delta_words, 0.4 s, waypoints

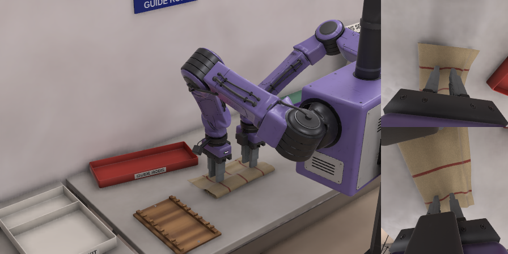R 178 982 1627, 0 100 0, -59 0 81, 26. L 64 981 1542, 0 100 1, -59 0 81, 26. Base. Camera 1815, -1 46 89, 100 2 0

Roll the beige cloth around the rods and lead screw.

R right 3 down 4 near 4 tipaway 0 L right 6 down 4 near 8 tipaway 0 B500500500
